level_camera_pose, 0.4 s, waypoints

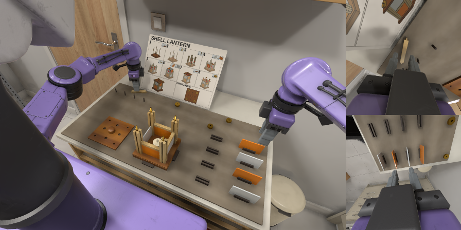R 293 410 325, 0 100 0, 40 0 92, 32. L -177 574 779, -1 100 7, 3 7 -100, 32. Base. Camera 626, 2 71 70, 100 -3 0
R573603331500600500540500592032 L456644445499600507503507400032 B500500500

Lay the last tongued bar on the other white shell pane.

L456650445500600507504507400032
